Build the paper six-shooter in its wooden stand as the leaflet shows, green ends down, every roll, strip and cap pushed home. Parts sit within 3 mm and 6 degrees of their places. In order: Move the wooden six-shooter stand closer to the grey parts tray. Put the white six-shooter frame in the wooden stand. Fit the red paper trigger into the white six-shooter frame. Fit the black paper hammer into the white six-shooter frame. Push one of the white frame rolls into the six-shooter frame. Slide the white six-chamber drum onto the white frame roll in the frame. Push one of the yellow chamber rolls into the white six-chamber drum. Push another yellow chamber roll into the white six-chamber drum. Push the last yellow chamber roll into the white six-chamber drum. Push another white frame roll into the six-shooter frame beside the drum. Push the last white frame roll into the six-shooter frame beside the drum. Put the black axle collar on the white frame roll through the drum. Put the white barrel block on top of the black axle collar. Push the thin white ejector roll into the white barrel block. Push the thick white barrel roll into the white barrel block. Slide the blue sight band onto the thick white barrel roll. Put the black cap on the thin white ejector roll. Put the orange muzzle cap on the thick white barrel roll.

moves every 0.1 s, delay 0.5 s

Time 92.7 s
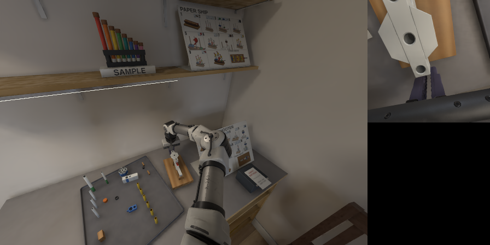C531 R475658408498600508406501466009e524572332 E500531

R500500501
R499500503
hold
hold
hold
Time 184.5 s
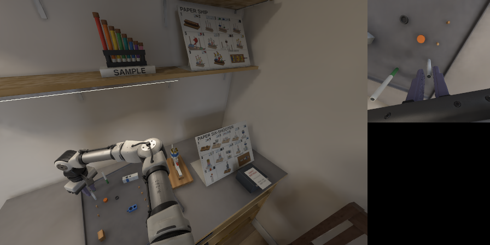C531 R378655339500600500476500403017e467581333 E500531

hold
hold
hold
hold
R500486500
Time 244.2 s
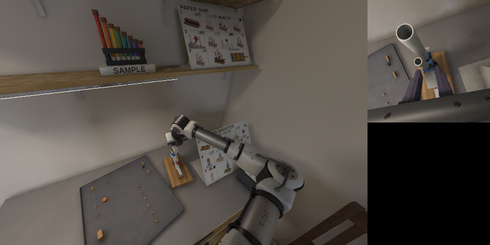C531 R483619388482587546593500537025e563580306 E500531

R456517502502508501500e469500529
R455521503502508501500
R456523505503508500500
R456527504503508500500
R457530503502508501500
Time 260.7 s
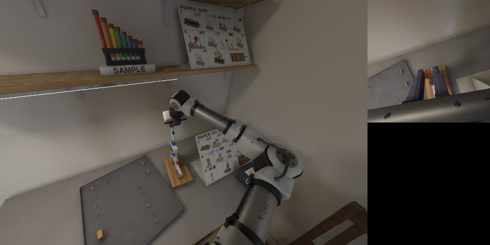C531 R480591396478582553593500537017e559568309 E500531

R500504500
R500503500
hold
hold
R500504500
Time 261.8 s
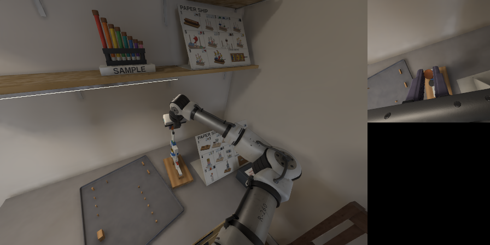C531 R479595397478581554593500537017e560570309 E500531

R500508501
hold
hold
hold
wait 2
R500507501
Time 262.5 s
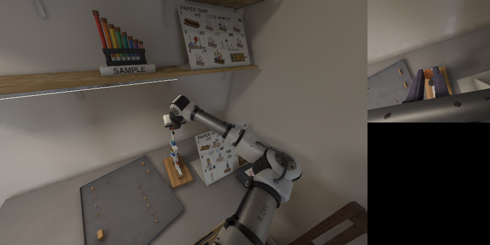C531 R479596397478581554593500537017e560571310 E500531

hold
hold
hold
hold
R501506501
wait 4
R500505501
hold
hold
hold
R501504501
hold
hold
hold
R500503500
R500502500499500499515
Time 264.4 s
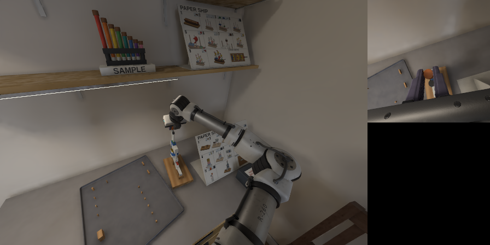C531 R479596397478581554593500537017e560571310 E500531

R500502501499500499506
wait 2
R500502500500500500500
R500500500
R500498500
R500490500e498490500
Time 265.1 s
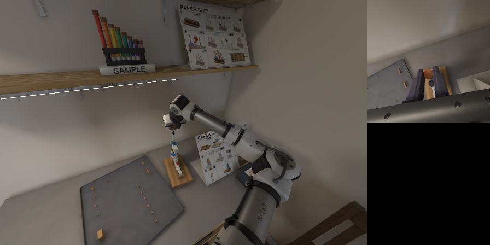C531 R480596397479582553593500537017e559571310 E500531

R499482500500501500500
R496481499499504500500
R491487498498508499507
R483498496497514499500
R477509493496521499500
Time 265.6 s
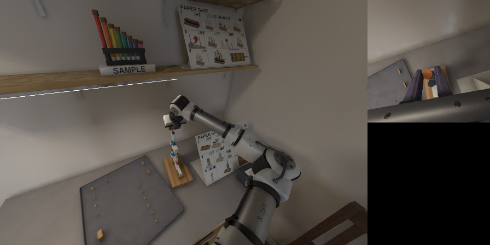C531 R480596397479582553593500537023e559571310 E500531

R473517491494526499500
R472522491494526499500e464487522
R478525492495521500500
R485526494497515500500
R491528496498509500500
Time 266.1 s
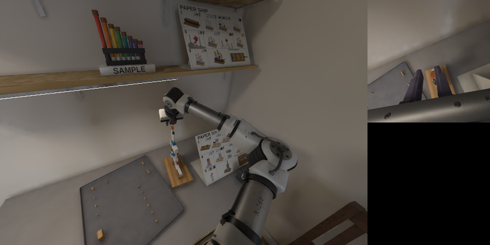C531 R476589396486584553597500525023e554563313 E500531

R494529498499506500500
R496526499
R497520500e499506502
R499511500e499502501
hold
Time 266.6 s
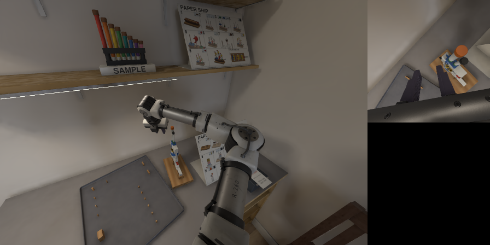C531 R463601392507588547599500485030e539559323 E500531

hold
hold
R506507493500498500500
R513515486500494500500
R521523479501491500500
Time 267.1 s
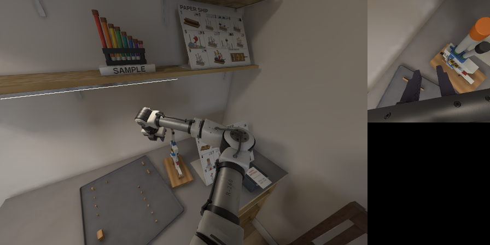C531 R461613391510588546598500480030e537564325 E500531

R526528474501489500500
R528531471501487500500
R528532469501487500500e541517467
R529533468501487500500e541516462
R529533468501487500540e538515459
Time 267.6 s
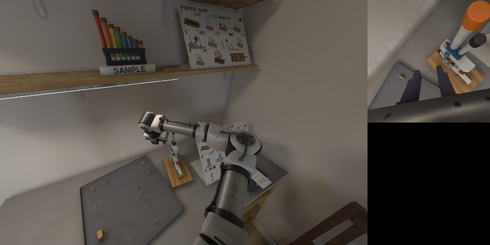C531 R464616388508588546599500484030e541566323 E500531

R529532468501487501540
R528532468501487501540
R527532469501487500540
R525532471501488500540
R519531478501491501530
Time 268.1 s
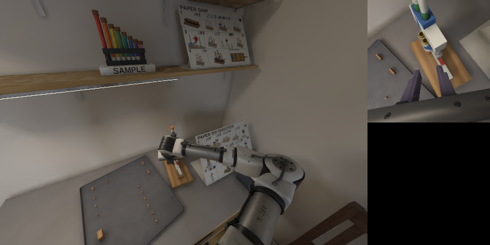C531 R479633372497587549600500507030e563575307 E500531

R513531485501494501500
R507527492500496500500
R504522497
R502512499
R500504500
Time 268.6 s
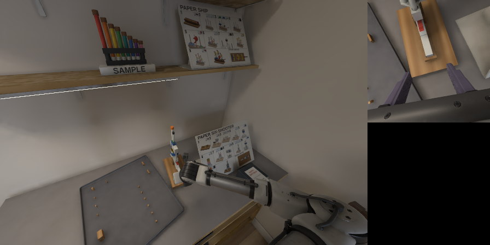C531 R494652354483585549595500532070e579583281 E500531

hold
hold
hold
hold
R500506501
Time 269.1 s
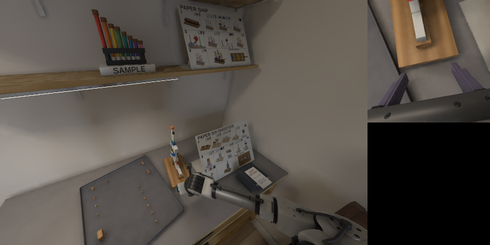C531 R497663351481585549593500537084e581590274 E500531

R499512503
R498513504
R498511504
R498507504
R498503505
R498501505
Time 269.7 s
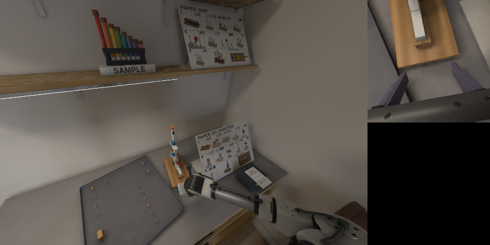C531 R497664352481585548593500537084e581590274 E500531

R497500505
R494499505500503500500
R490499508501507500500
R487500512501509500500
R487499515501511500500
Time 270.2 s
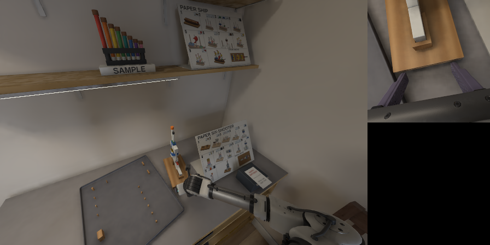C531 R496669354481585548593500537084e580594277 E500531

R487499516501512500500
R487500517502512500500
R487501517502513501500
R488500519502513501500
R489501519501513500500
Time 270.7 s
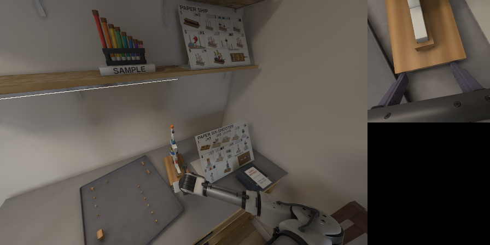C531 R491669357485586549596500529084e577597282 E500531

R489500518501513500500
R488499519502515500500
R487499520502516500500
R485500521502517500500
R485501522501518500500
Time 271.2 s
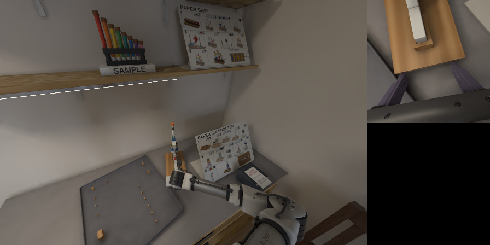C531 R485669363494586551599500511084e570605293 E500531

R487501521502517500500
R490500517502515499500
R495500514501511499500
R498499512501508500500
R501499509502506500500
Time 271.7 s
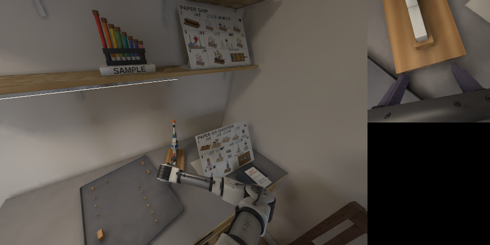C531 R477668371506586551599500487084e558611305 E500531

hold
hold
R502500504501502500500
hold
hold
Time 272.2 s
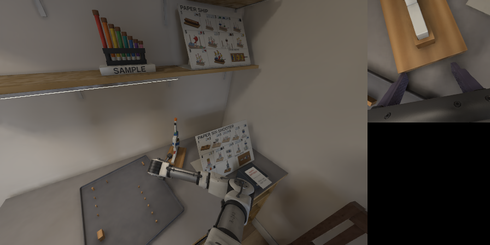C531 R472669376516586549595500470084e547614314 E500531

R500500507501505500500
R498500512501509500500
R497500517501513500500
R497499522501516500500
R497499525502518499500
R497499526502518499500
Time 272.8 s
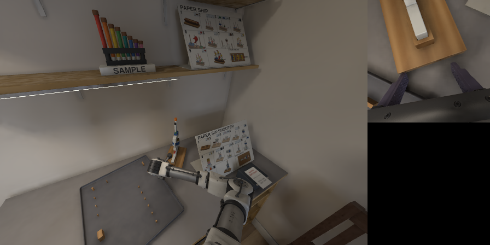C531 R472669377516586549595500469084e546614314 E500531

R499499526502518500500
R500499526502518500500
R501499525501518500500
R502498525501518500500
R504498525501516500500
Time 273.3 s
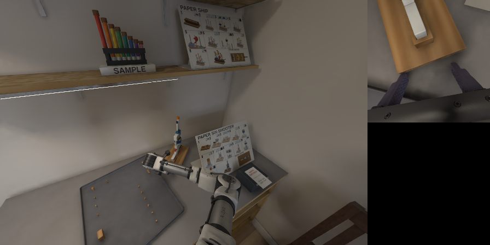C531 R469669384526586544587499450083e536616320 E500531

R507498523502514499500
R511499519502511499500
R513499515502508500500
R515499515502507500500
R516499514501507499500
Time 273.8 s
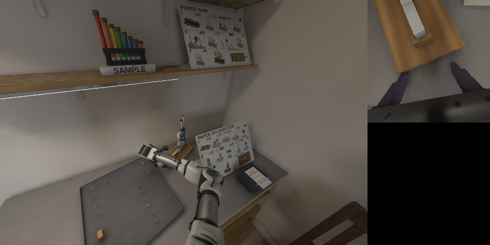C531 R467669395537586535569499428084e521616327 E500531

R516499513501507499500
R516499512502507499500
R515499511502507498500
R514499509501506498500
R512499507501505499500
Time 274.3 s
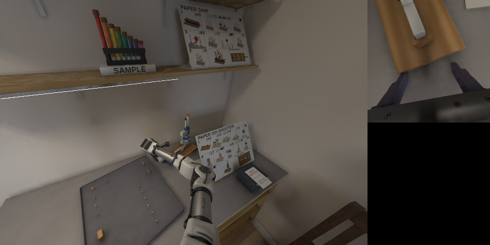C531 R469669403541586529558500419084e515614329 E500531

hold
hold
R506500503
hold
hold
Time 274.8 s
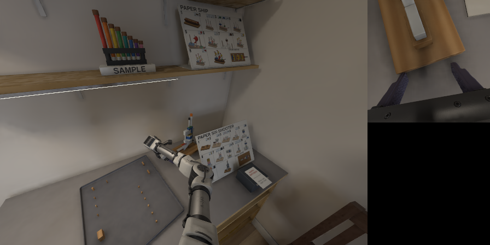C531 R473669408543586527553499415084e513613330 E500531

hold
R505499501501499499500
R506499501501496499500
R508500504500494499500
R511500506500494499500
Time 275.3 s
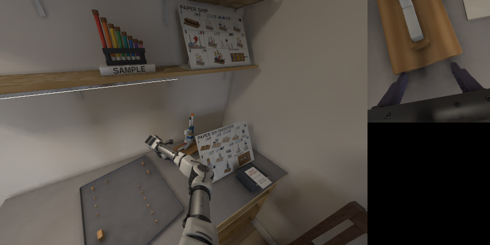C531 R475669409544586526551500414084e513613330 E500531

R514500509501496500500
R517500510501499500500
R519500512501500499500
R519500513501500499500
R519499513
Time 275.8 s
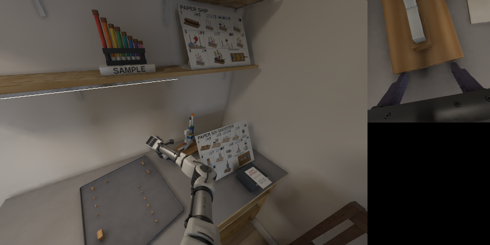C531 R476669409542586530558500419084e516613329 E500531

R518499513501500499500
R519500513
R519501513
R520500513
R520500513501500498500
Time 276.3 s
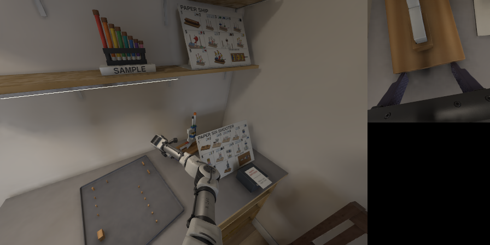C531 R481669413540586532561500421084e519613329 E500531

R520500513
R519499512
R517499511
R515500510
R513500508501500499500
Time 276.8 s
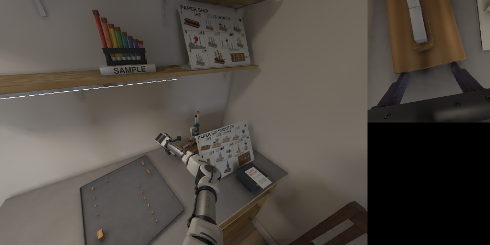C531 R487669418540586532562500421084e520612329 E500531

R511499506
R509499505
hold
R503499501
R499497498
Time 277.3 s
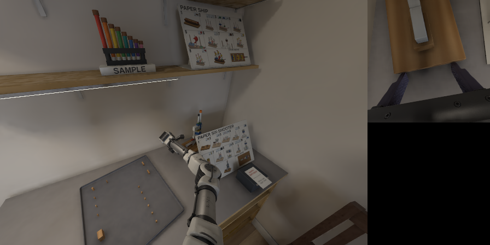C531 R492669421540586532562500422084e520611329 E500531

R495493495
R492490493
R495492495
hold
hold
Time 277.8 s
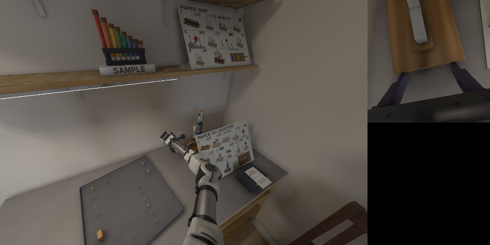C531 R493668422541586532562500422084e520610329 E500531

hold
R502492495503497496500e510496498
R504483490507494492500e520494495
R507473484512491488500e530492491
R508466479516488484500
R508460476518486483500
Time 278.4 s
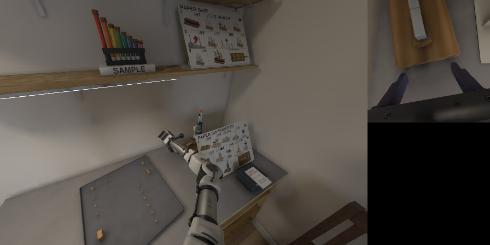C531 R491665420541585532562500422084e521610329 E500531

R507459476519486484500
R507465479517488487500
R505474483513491490500
R503487489509495493500
R502498494505497496500
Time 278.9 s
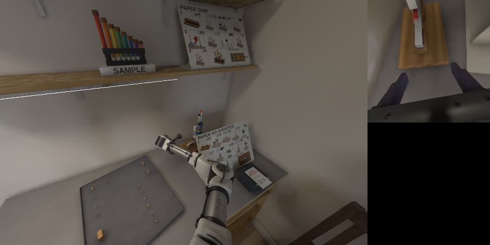C531 R493655413549570552572501431084e534606325 E500531

R501502498
hold
R500500500501500500500
hold
R500500500500500500500
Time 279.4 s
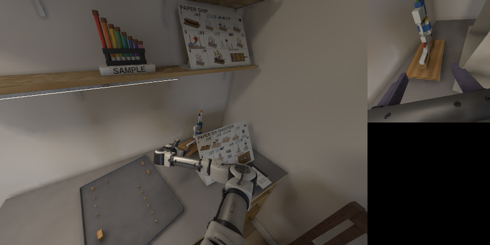C531 R496639403548541577585500447084e548599319 E500531

R500500501500501500460
R502503508502503499460
R504507518504506497460
R506512528507510495500
R508516534509513493460
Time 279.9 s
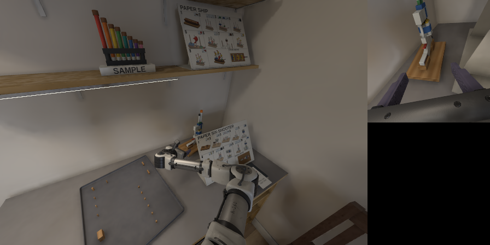C531 R496639402548539579585500448084e548600318 E500531

R508518537509515492460
R508517537509515492460
R508513533507512493460
R509509526505509495460
R511504519503505497471
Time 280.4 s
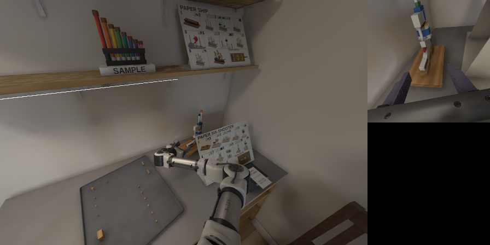C531 R498642410557532576580500440064e541602322 E500531

R513501514
R514499511
R512499509
R507500505
hold
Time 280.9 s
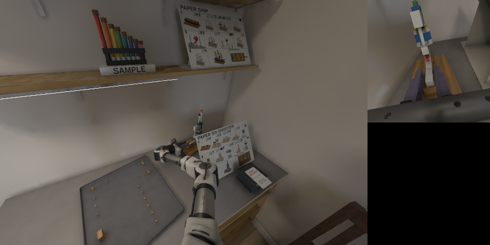C531 R503650428577513563563500422014e517610330 E500531

hold
R500500500
R501500500
R502500501
R504499503
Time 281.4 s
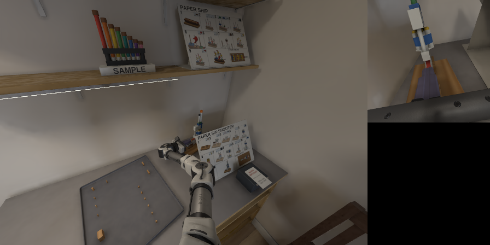C531 R509650433578512562562500422000e515610331 E500531

R504499503
R504500503
R503501502
R502500502
hold
R501500501
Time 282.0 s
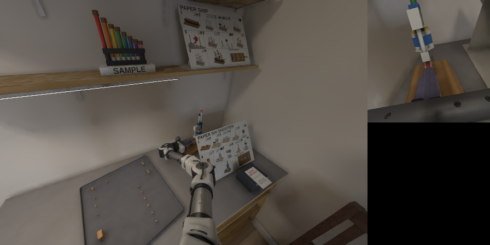C531 R510650434578512562562500422000e516610331 E500531

R502500501
hold
R502500501
R502500502
hold
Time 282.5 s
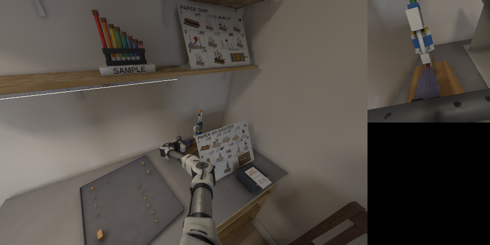C531 R511650435578512562562500422000e516610331 E500531

hold
R501500501
hold
R500500500
hold
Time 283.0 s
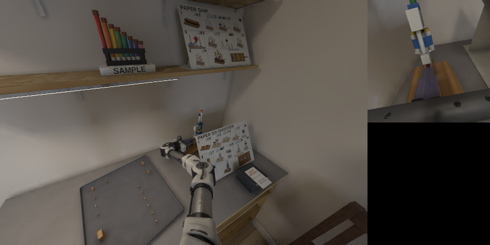C531 R512649435578512562562500422000e516610331 E500531

hold
hold
hold
hold
R490501491
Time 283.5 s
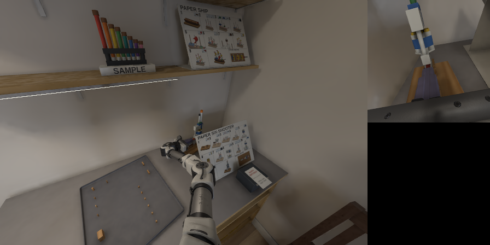C531 R512649435578512562562500422000e516610331 E500531

R478501482
R469501473498500502500
R466501467495500506540
R467504462490500512540
R470506459486501517540
R471508456483501521540
R470509455482501522540e513509492
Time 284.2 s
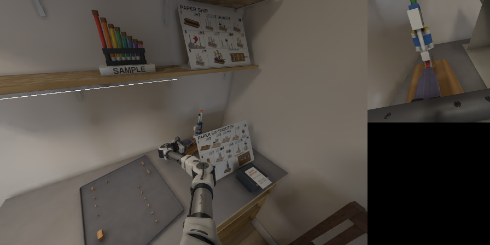C531 R508650432577512562563500422000e516610330 E500531

R468509454482501522540e509511492
R467509452481500522536
R467508452481500523500e505514492
R467507452481501523500e507503496
R466507452481501523500e508495499
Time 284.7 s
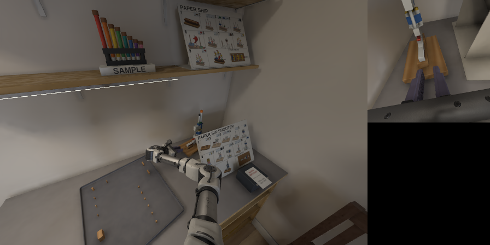C531 R492652413572537558563500422019e523613328 E500531

R466506454482501522500e510491500
R469504460484501520500e509492500
R473503467486500516500e508492500
R482506478490500511500e508491500
R490510487494500507500e506493500
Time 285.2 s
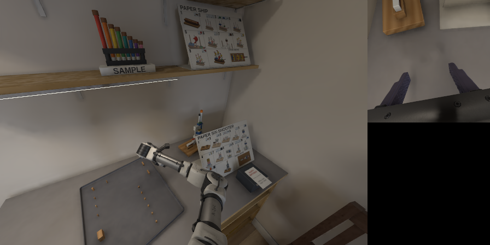C531 R472657385544583535562500422076e527618324 E500531

R495507495e503494501
hold
R500500500
hold
R500502500
